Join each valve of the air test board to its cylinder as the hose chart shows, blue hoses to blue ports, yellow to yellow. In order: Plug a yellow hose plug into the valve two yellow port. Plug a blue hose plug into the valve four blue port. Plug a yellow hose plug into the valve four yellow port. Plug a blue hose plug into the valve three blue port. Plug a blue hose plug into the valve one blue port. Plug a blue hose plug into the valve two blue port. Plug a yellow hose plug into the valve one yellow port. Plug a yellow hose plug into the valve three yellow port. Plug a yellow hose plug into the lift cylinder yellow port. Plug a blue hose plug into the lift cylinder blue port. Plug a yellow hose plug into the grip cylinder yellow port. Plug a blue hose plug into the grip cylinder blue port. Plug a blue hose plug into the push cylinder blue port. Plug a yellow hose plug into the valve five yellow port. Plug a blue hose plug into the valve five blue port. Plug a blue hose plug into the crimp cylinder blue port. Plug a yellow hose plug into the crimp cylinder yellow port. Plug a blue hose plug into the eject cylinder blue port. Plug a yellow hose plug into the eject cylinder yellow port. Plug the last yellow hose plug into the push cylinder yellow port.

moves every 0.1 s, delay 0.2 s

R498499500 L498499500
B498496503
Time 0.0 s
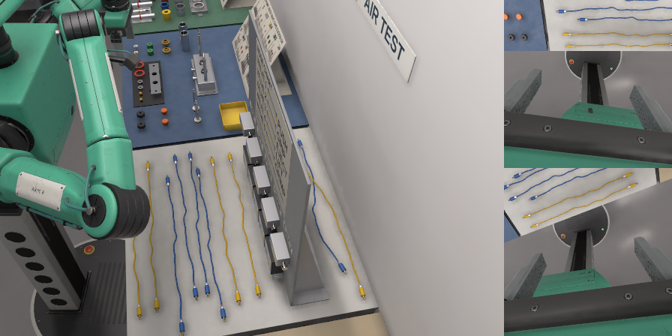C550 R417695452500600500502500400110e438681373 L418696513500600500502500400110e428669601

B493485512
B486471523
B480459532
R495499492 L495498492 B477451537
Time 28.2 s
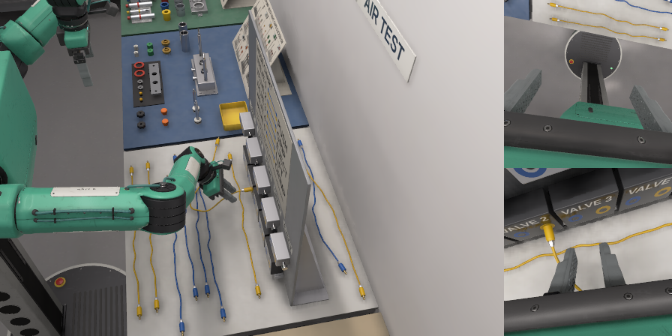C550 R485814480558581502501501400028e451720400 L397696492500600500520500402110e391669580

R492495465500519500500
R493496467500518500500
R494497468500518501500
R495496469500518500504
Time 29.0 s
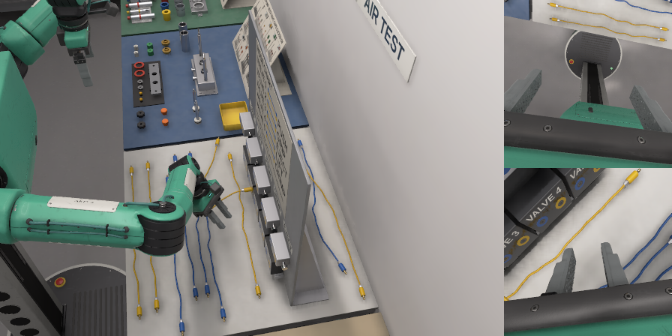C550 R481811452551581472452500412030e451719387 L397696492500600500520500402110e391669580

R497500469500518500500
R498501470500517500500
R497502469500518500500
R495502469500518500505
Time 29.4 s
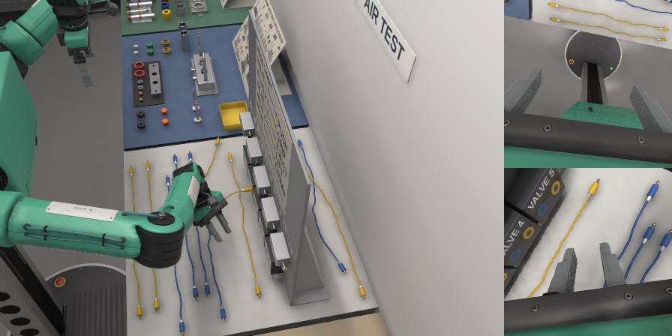C550 R480812439542582461431501427030e451721380 L397696492500600500520500402110e391669580

R495502467500518500500
R497502466500518500497
R498504464500518500500
R497506464500517500500
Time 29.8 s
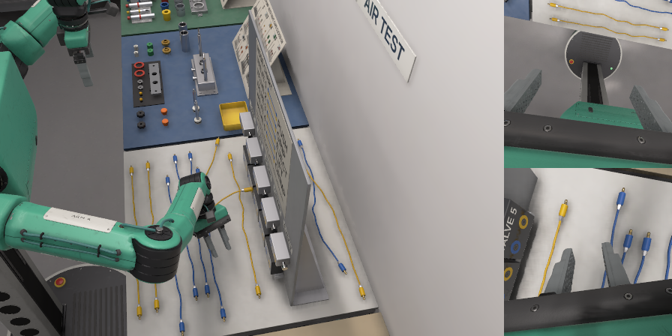C550 R479813426530582451415501448032e450722372 L397696492500600500520500402110e391669580

R498509462499517500500
R500513463500517500500
R501517464500514500500
R501520467500509500500
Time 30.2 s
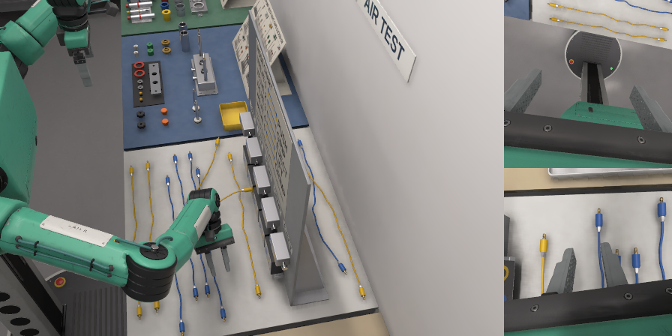C550 R479817411517582445404500471032e447725363 L397696492500600500520500402110e391669580

R501521473500505500500
R501521481
R500518489
R499514494
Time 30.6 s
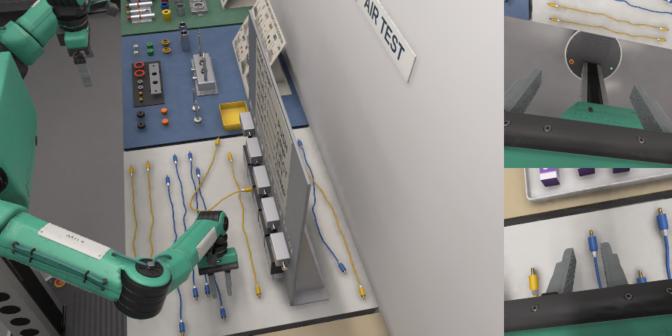C550 R480826399512582444402500480032e445729358 L397696492500600500520500402110e391669580

R498508498
hold
hold
hold
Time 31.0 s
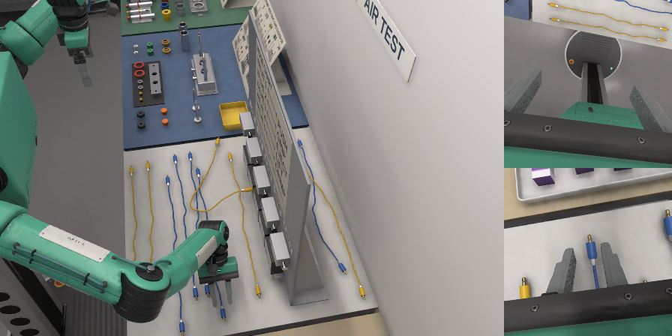C550 R480830398512582444402500479032e444732358 L397696492500600500520500402110e391669580

hold
hold
R499499501
hold
R499499501
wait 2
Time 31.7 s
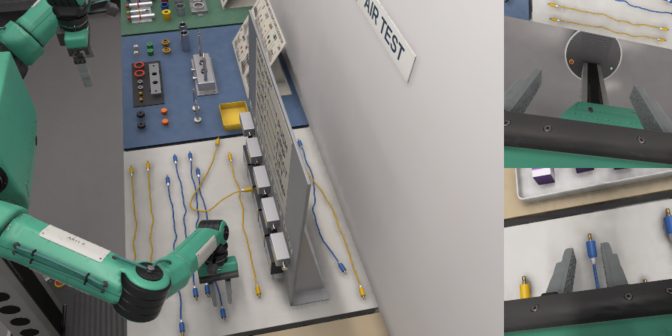C550 R480830398512582444402500479032e444732358 L397696492500600500520500402110e391669580

R499505498
R498512495500500500503
R498517495
R499518496500501500496
R499517498
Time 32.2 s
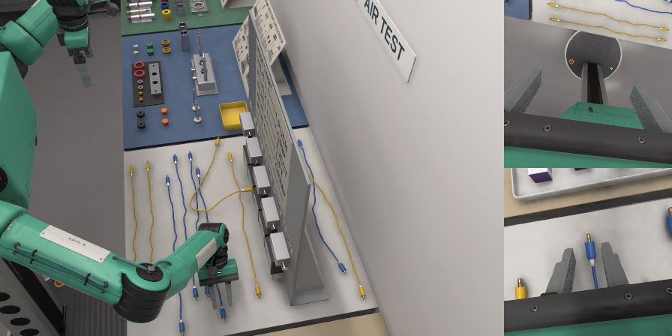C550 R480835397512582444402500479035e444734359 L397696492500600500520500402110e391669580

R499514499
R498510500
R499507500
R499503500
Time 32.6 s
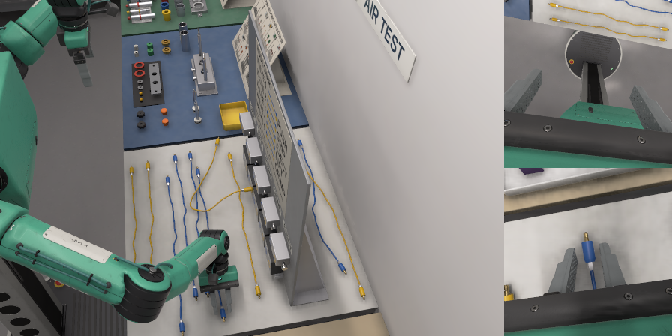C550 R480841396511582444402500480029e443738361 L397696492500600500520500402110e391669580

hold
hold
R499499499500500500471
hold
hold
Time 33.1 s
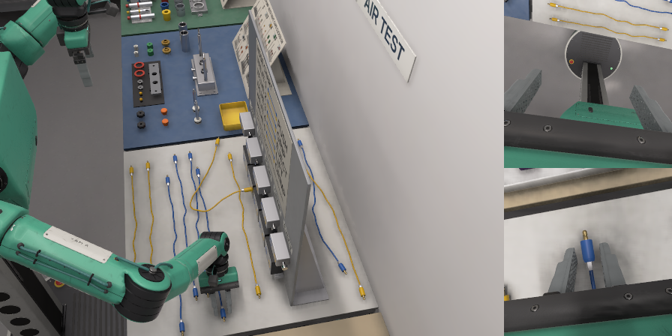C550 R480842396511582444402500480029e443738361 L397696492500600500520500402110e391669580

hold
hold
hold
R498492500
R498484501500499500500
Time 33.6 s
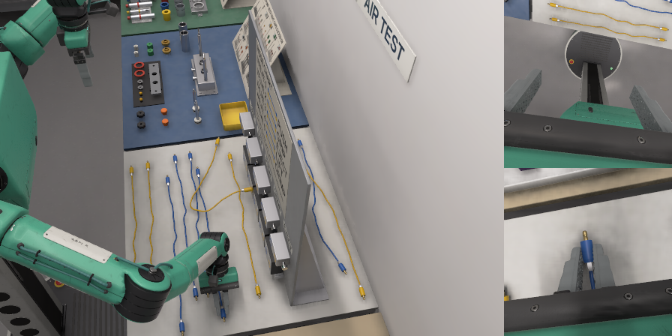C550 R480842396511582444402500480014e443738361 L397696492500600500520500402110e391669580

R498475504500497500500
R497470508500495500500
R496470512499490500500e505480499
R495473516499485500500
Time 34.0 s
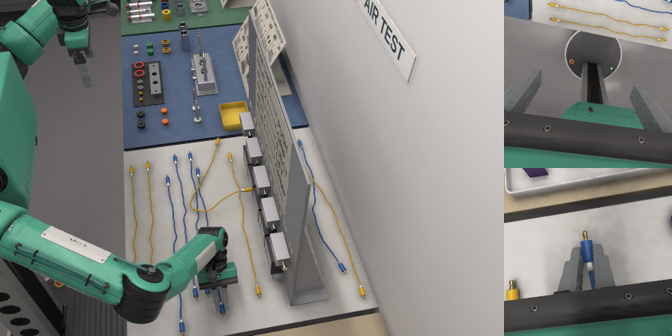C550 R479833398514582444403500476014e444733358 L397696492500600500520500402110e391669580

R496477519500482500500
R497480521500482500500
R498484521500482500500
R498487521500482500500
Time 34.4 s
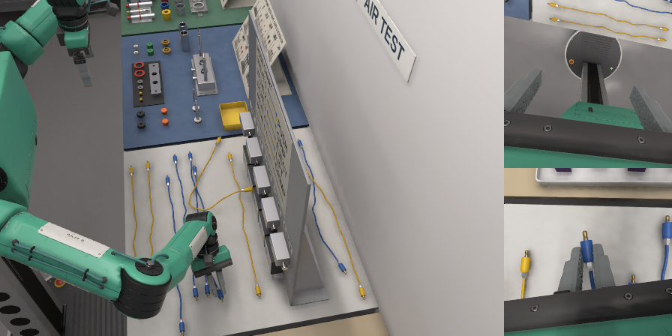C550 R478824405527582449411500454014e445726358 L397696492500600500520500402110e391669580

R498490521500482500500
R498491522500483500500
R498493523500482500500
R498494523500482500500
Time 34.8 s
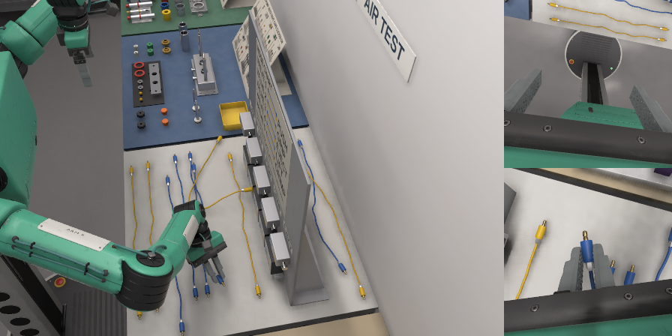C550 R478819414539582457426500433014e447722361 L397696492500600500520500402110e391669580

R499495523500482500500
R499495522500482500500
R499498523500482500500
R499499524501482500500
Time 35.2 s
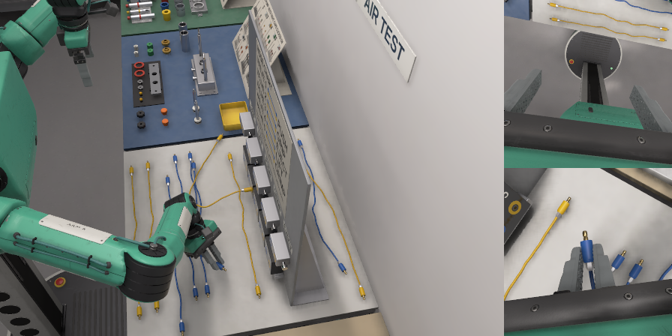C550 R477817424548582469446500416014e448720364 L397696492500600500520500402110e391669580

R500500524501482500500
R501500524500482500500
R501501525500482500500
R501501526500482500500
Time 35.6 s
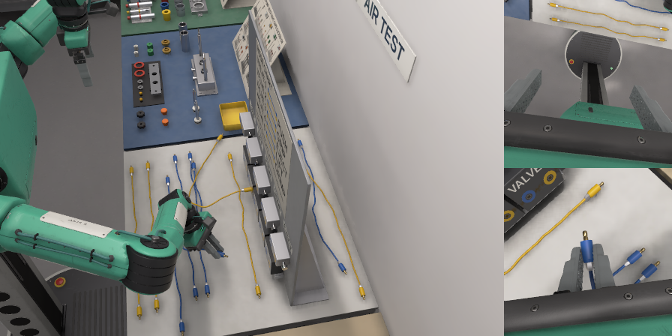C550 R477818434555582482470500405014e449719368 L397696492500600500520500402110e391669580

R502502526500482500500
R504503526500482500500
R507506527501482500500e503498514
R510508528501482500500
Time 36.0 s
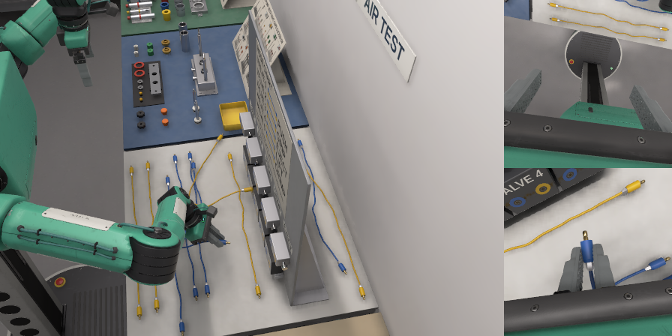C550 R479819445557582497495499400013e450718372 L397696492500600500520500402110e391669580

R515510529500484500500
R519512528500488500500
R522514523
R524514517501498500500
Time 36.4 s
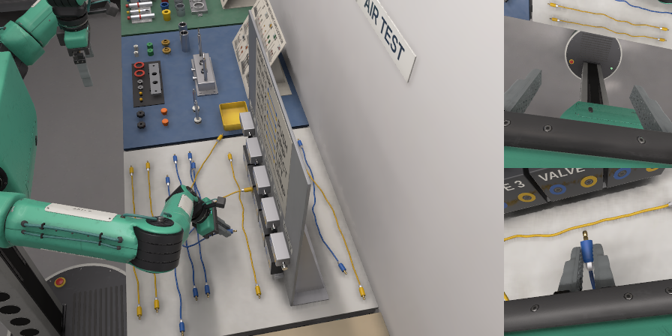C550 R485824457556582510518499402013e451719380 L397696492500600500520500402110e391669580

R523510511
R520507507
R516504504500500500500
R512501502
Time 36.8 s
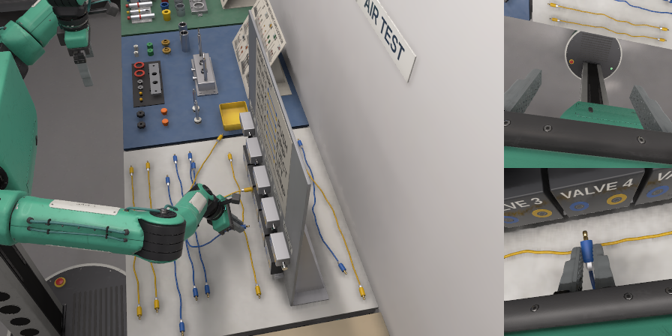C550 R495829463556582511519500402013e451723387 L397696492500600500520500402110e391669580

R506500500
hold
R499499499
hold
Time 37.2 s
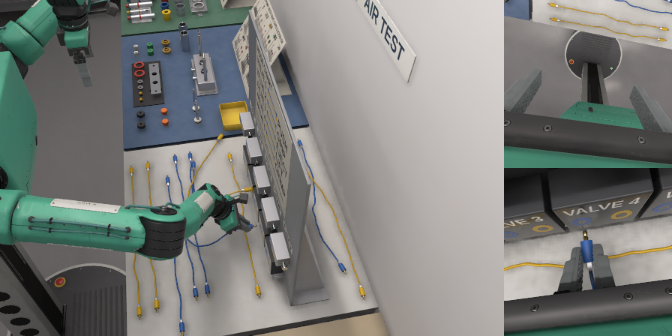C550 R498830463556582511520500402013e451724388 L397696492500600500520500402110e391669580

hold
R499499500
hold
R500498500
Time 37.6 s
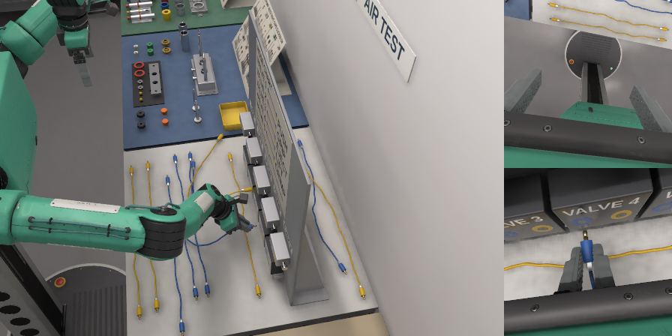C550 R498829463556582511520500402013e451724388 L397696492500600500520500402110e391669580

R503498501
R505498502
R505498502
R504498501
R505498500
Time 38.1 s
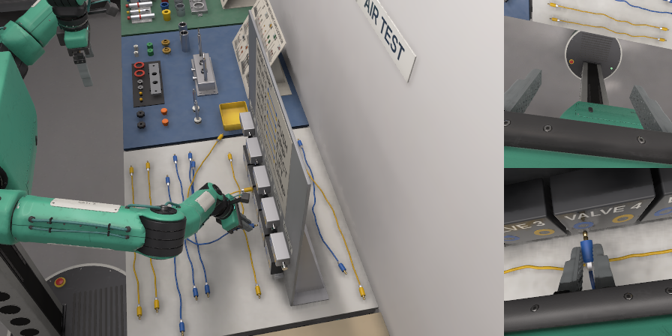C550 R500829464556582511520500402013e451724389 L397696492500600500520500402110e391669580

R506499500
R506499500
R505499501
hold
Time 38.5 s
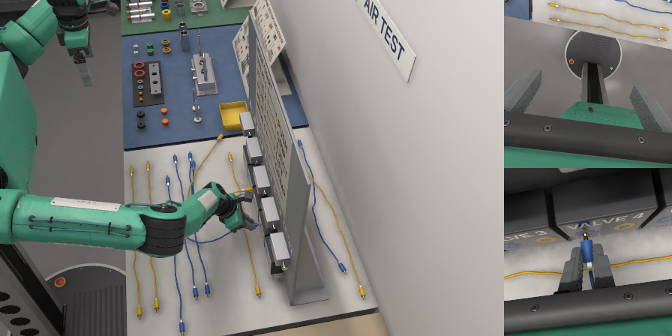C550 R502829465556582511519500402013e451724390 L397696492500600500520500402110e391669580

R502499500
hold
hold
R504499500
R507499501
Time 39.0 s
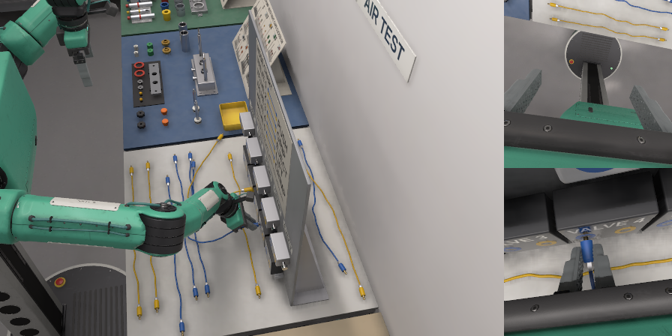C550 R503829465556582511519500402013e451724390 L397696492500600500520500402110e391669580

R508499501
R509499502
R509499502
R509499502
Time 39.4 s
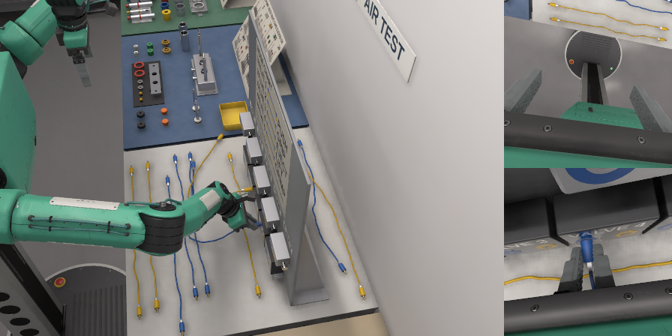C550 R504829465555583511519500402013e451724391 L397696492500600500520500402110e391669580

R510499502
R509499501
R507499501501500497500
R504499500
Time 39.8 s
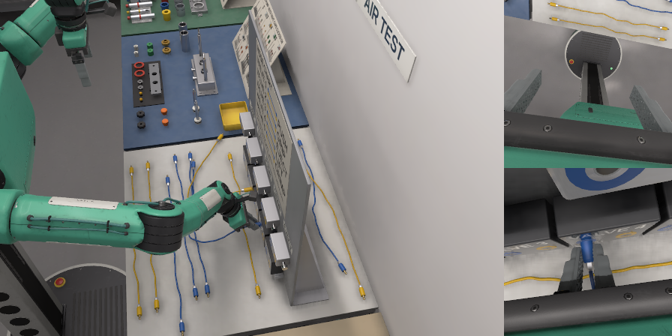C550 R504829465554583510519500402013e451724392 L396696492500600500520500402110e391670580

R502499500
R500499499
R499499499
hold
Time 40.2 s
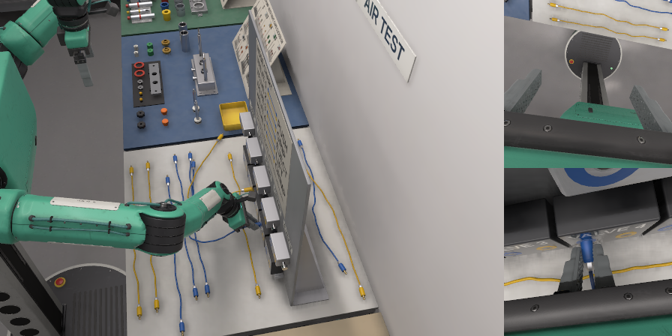C550 R504829465556582511519500402013e451724391 L397696492500600500520500402110e391670580

hold
R500499500500500500515
hold
R499499499
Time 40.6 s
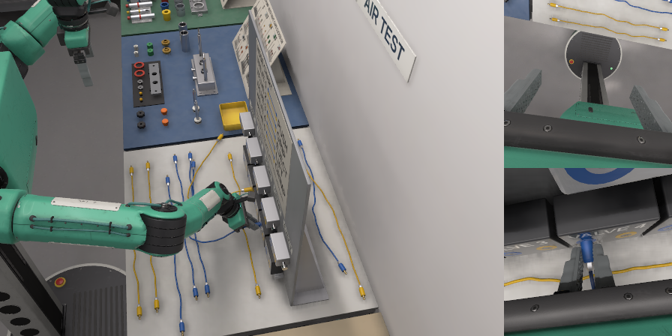C550 R504829465556582511519500402021e451724391 L397696492500600500520500402110e391669580

R498499499
hold
hold
hold
hold
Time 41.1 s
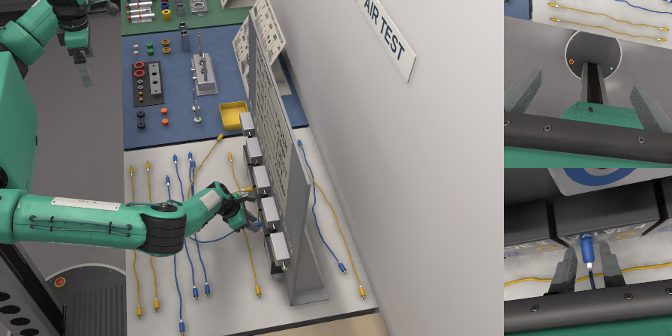C550 R504829465556582511519500402028e451724391 L397696492500600500520500402110e391669580

R499499499
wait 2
R495494498
R491487495
R486480489500502500500
R483476483500506500500e501482484
R485478478500511500500
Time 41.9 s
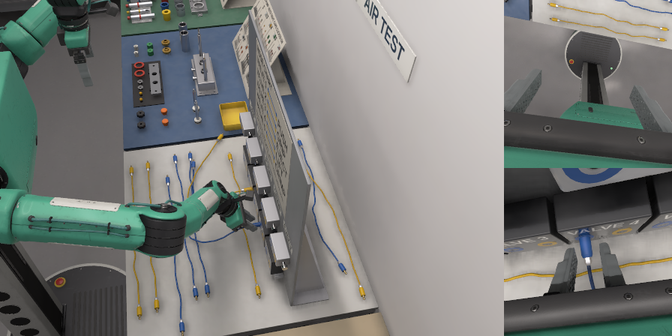C550 R501825463556582510518500402028e451720387 L397696492500600500520500402110e391669580

R489482475500515499500
R492489473500517500500
R495490475500517500506
R498492475500518500500
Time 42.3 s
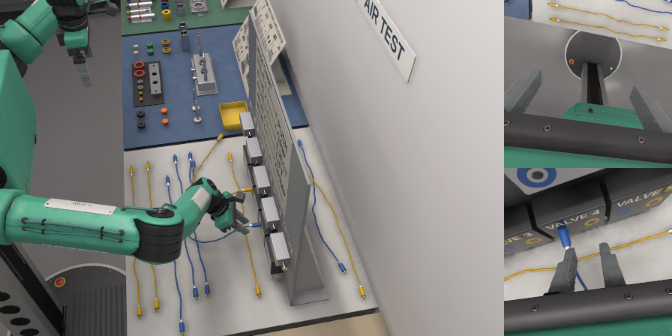C550 R496817453558582500499500400028e451716380 L397696492500600500520500402110e391669580

R498494476500518500500
R499496477500517500500
R499497477500517500500
R501498477500517500500
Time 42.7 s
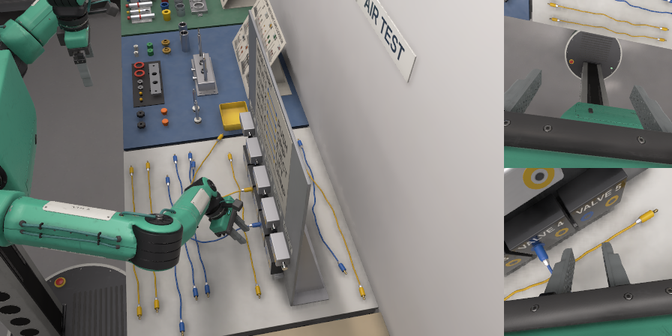C550 R496815443556582486474500403034e451715377 L397696492500600500520500402110e391669580

R502499477500517500504
R503500477499517500500
R503501477499518500500
R503502478500518500500
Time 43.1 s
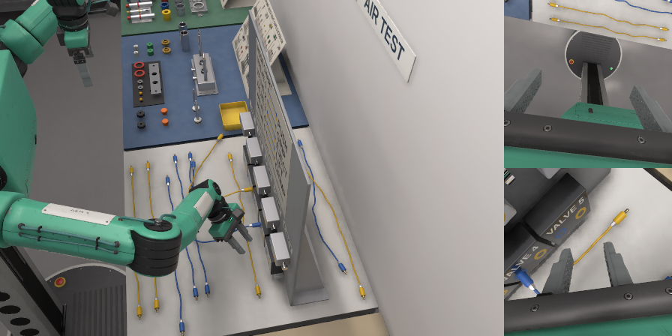C550 R497815434550582472451500413038e451717375 L397696492500600500520500402110e391669580

R504504478500517500500e500506501
R506507478500517500500
R508509478500517500505
R510513480500516499500
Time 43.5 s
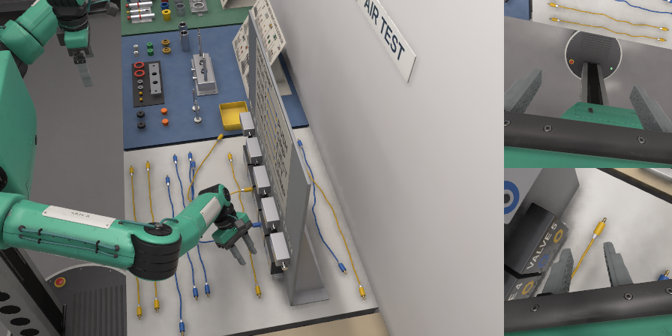C550 R500817424542582460431500428038e450719374 L397696492500600500520500402110e391669580

R510517482500514499497
R508520486500510500500
R506520490500506500500
R502519494
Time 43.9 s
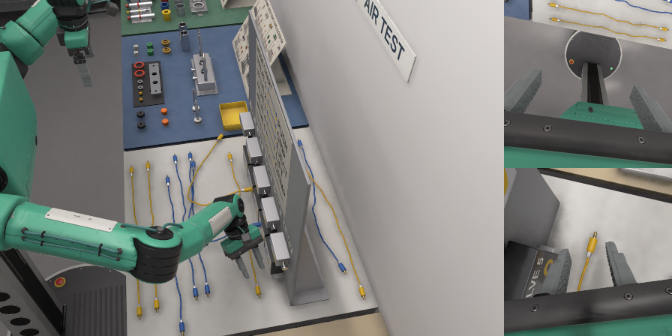C550 R504824417533582453418500443040e450725376 L397696492500600500520500402110e391669580

R500515497
R499507499
hold
R499499500
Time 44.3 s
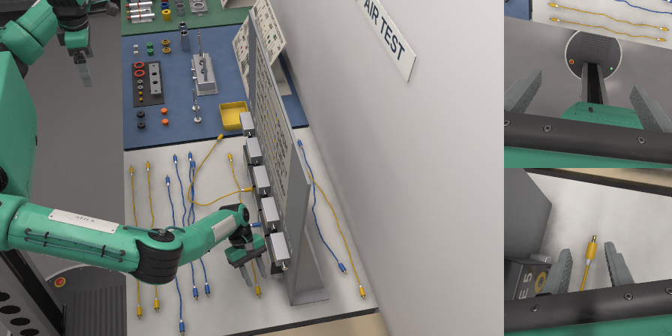C550 R505830416532582452417500445040e449730378 L397696492500600500520500402110e391669580

hold
R499500499500500500503
R500505498
R501511497500500500493
R501517497
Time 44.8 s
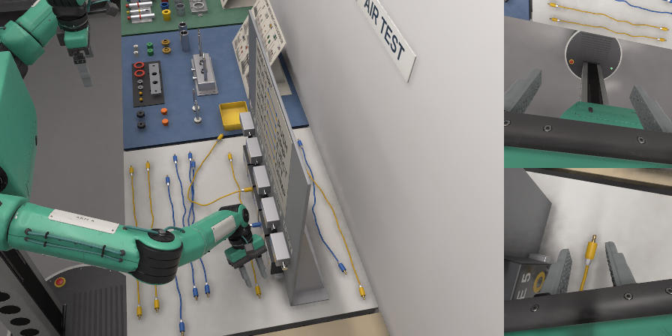C550 R505831416532582452417500445043e449730378 L397696492500600500520500402110e391669580

R501518498
R500516499
R500512500
R499509499
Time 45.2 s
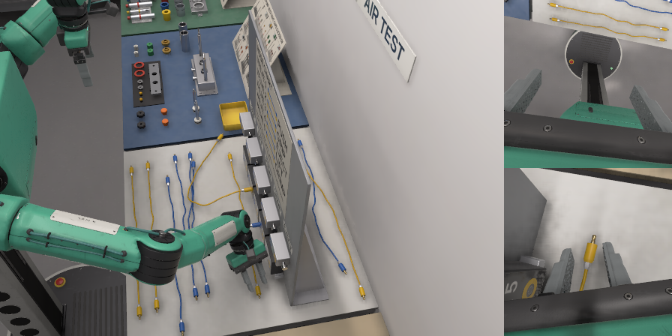C550 R506838415532582452417500445036e448735380 L397696492500600500520500402110e391669580

R499506500500500500503
R499502500
R499500500500500500494
hold
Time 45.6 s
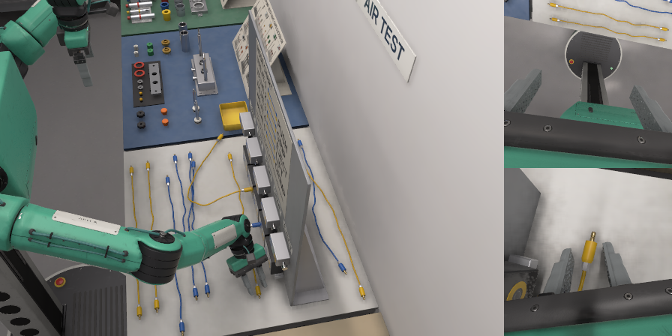C550 R506842415532582452417500445039e447738382 L397696492500600500520500402110e391669580

R499499500500500500462
hold
hold
hold
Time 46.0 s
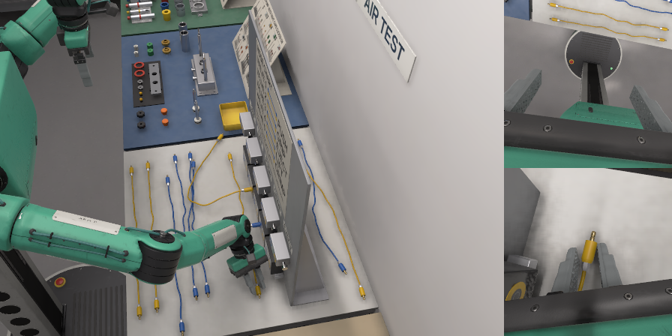C550 R506842415532582452417500445014e447738382 L397696492500600500520500402110e391669580

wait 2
R496493499
R494487499500498500500
R492480501500493500500
R489478504500489500500
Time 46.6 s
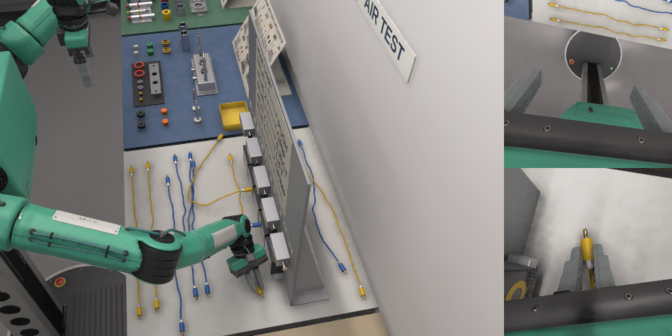C550 R505841415532582452417500445014e448736380 L397696492500600500520500402110e391669580

R487478508500485500500
R486480510500484500500
R486482512500483500500
R487485512500482500500
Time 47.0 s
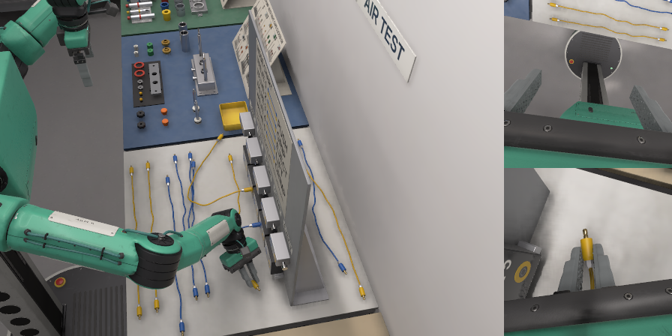C550 R501832417540582459428500431014e449727373 L397696492500600500520500402110e391669580

R488488513500482500500
R489490513500482500500
R489492515500483500500
R490493516500482500500
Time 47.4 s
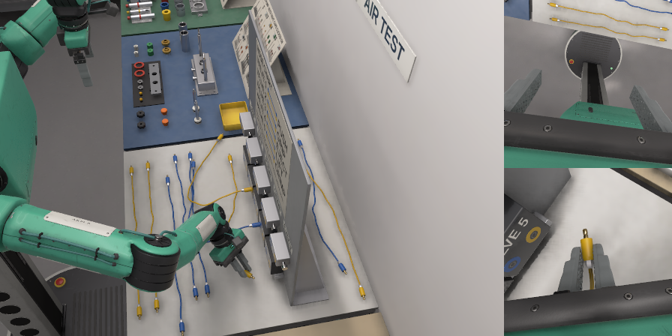C550 R496826422549582470448500415014e449722369 L397696492500600500520500402110e391669580

R490494517500483500500e501491501
R489495517500482500500
R490496518500482500500
R490498518500482500500
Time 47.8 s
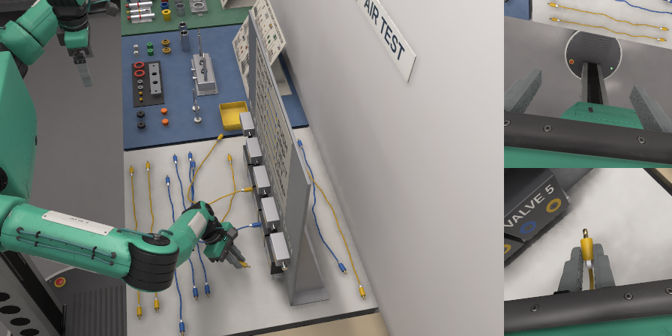C550 R492824429555582483471500404014e449718369 L397696492500600500520500402110e391669580

R492498520500483500500e499503498
R493500522500483500500e498509497
R495503526501482500500
R499505529501482500500
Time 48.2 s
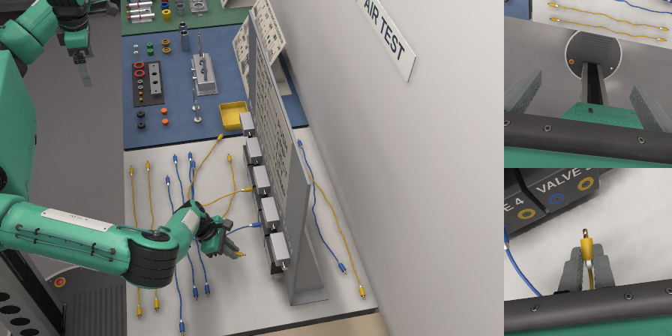C550 R488823437558582497496500400014e449719368 L397696492500600500520500402110e391669580

R508507529500487500500
R517509525500492500500
R522508517
R521505509
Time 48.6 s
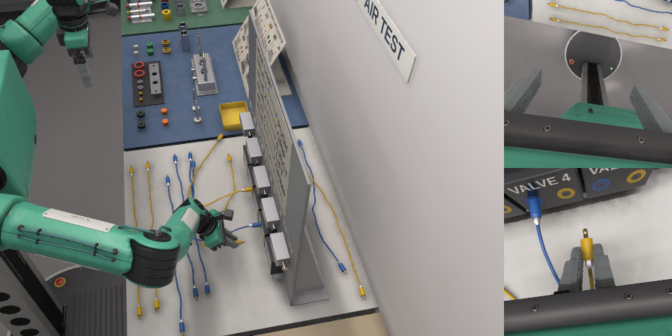C550 R490826449557582510518500402014e450721374 L397696492500600500520500402110e391669580

R517501504
R511499501
R506499499
hold
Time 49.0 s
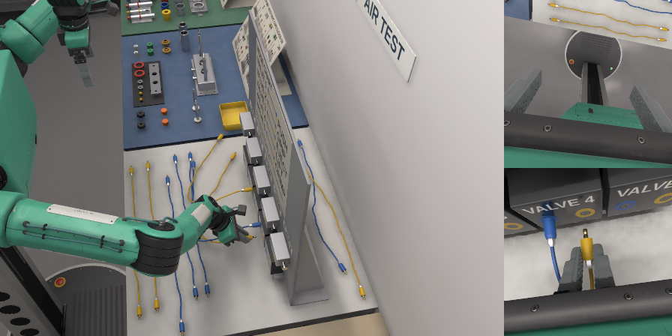C550 R499829453556582511519500402014e450722378 L397696492500600500520500402110e391669580

R499499500
hold
hold
hold
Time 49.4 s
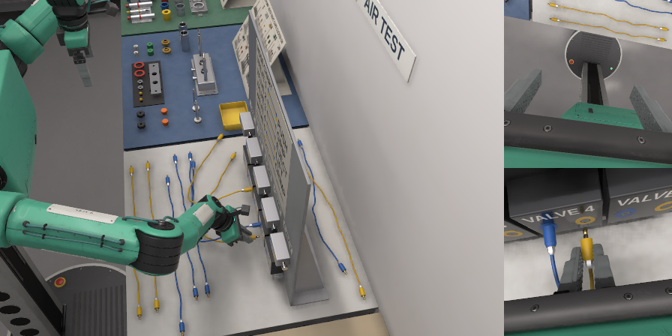C550 R500829453556582511519500402014e450722379 L397696492500600500520500402110e391669580

R502500498
R504501497
R505501498
R505500500
R505499501
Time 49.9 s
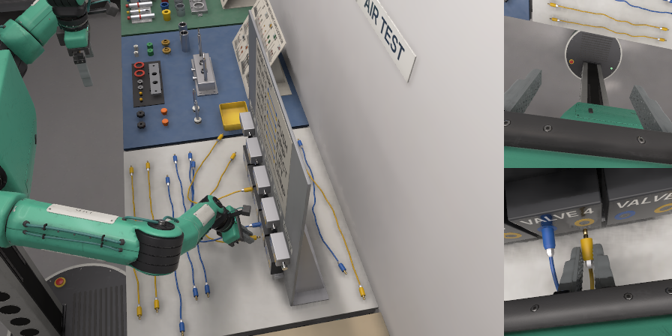C550 R501829452557582511519500402014e450723379 L397696492500600500520500402110e391669580

R505499500
R505499500
R506500500
R506500500
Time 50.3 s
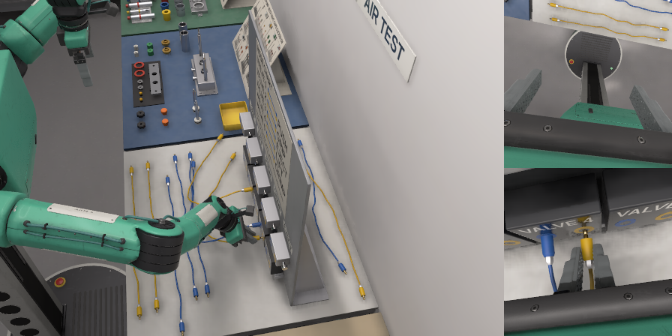C550 R503829452556582511519500402014e450723380 L397696492500600500520500402110e391669580

hold
hold
R503499500
R505499500
